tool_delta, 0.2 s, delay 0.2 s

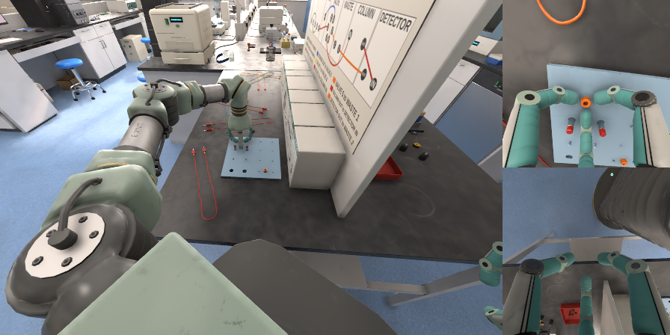R 344 300 38, 0 100 0, -80 0 60, 41, tips 0 -29 146, 24 14 146, -24 14 146. L -46 501 626, 0 100 0, 83 0 55, 26, tips 0 21 132, 18 -10 132, -17 -10 132. Base. Head 37 46. Camera 1332, 0 72 69, 100 0 0

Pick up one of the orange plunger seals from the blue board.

R500500500500500500501t500500500i500500500m500500500 L503500502500500500499t500499500i499500500m499500500 B500500500 E500500
